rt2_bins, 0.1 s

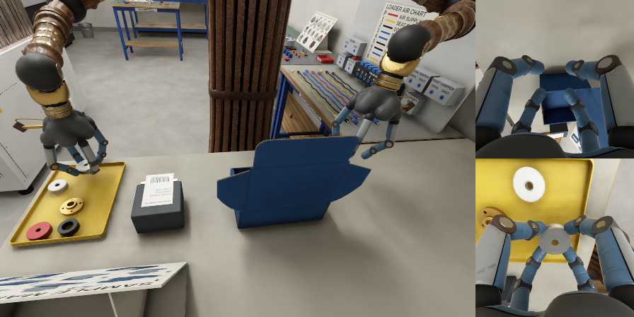R 511 -564 57, 0 0 -100, -76 65 0, 46, tips 0 -33 178, 34 0 178, 0 33 178, -32 -1 178. L 580 236 157, 14 -17 -98, 65 76 -4, 55, tips 0 37 179, 37 0 179, 0 -37 179, -37 0 179. Base. Camera 1075 -182 549, -76 12 -64, 10 99 6

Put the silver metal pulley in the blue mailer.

0 128 128 128 128 128 128 214 128 128 128 128 128 128 128 128 128 128 128 128 128 128 128 128 128 128 184 128 128 128 128 128 128 128 128 128 128 128 128 128 128 128
